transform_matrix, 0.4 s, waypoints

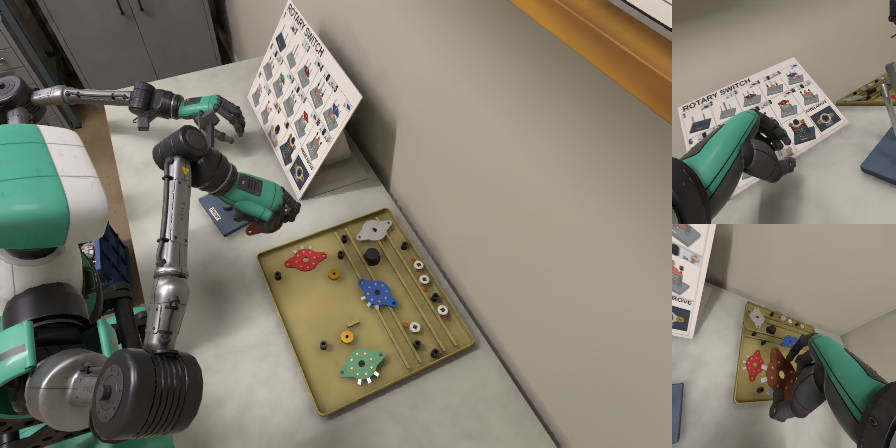R 535 -122 168, 0 -1 -100, 88 -47 1, 31, tips 16 16 110, 16 78 111, 6 45 63, -10 43 56, -22 42 51. L 569 224 78, 50 -43 -75, -75 22 -63, 20, tips 15 -30 124, 21 -64 125, 4 -65 125, -12 -65 122, -27 -67 109. Base. Camera 432 -577 806, 27 51 -82, 89 -45 2
right matrix: 0.468 0.884 0.004 0.535 0.884 -0.468 -0.008 -0.122 -0.005 0.007 -1.000 0.168; gripper: 0.031; thumb: 0.016 0.016 0.110; index: 0.016 0.078 0.111; middle: 0.006 0.045 0.063; ring: -0.010 0.043 0.056; little: -0.022 0.042 0.051
left matrix: -0.433 -0.747 0.504 0.569 -0.876 0.217 -0.431 0.224 0.213 -0.628 -0.749 0.078; gripper: 0.020; thumb: 0.015 -0.030 0.124; index: 0.021 -0.064 0.125; middle: 0.004 -0.065 0.125; ring: -0.012 -0.065 0.122; little: -0.027 -0.067 0.109
base: 0.000 0.000 0.000

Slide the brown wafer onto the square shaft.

right matrix: -0.010 1.000 0.005 0.523 1.000 0.010 0.004 -0.075 0.004 0.005 -1.000 0.167; gripper: 0.015; thumb: 0.015 0.020 0.109; index: 0.016 0.074 0.110; little: -0.021 0.042 0.051
left matrix: -0.433 -0.747 0.503 0.569 -0.876 0.217 -0.431 0.224 0.213 -0.628 -0.749 0.078; thumb: 0.015 -0.029 0.124; middle: 0.004 -0.064 0.125
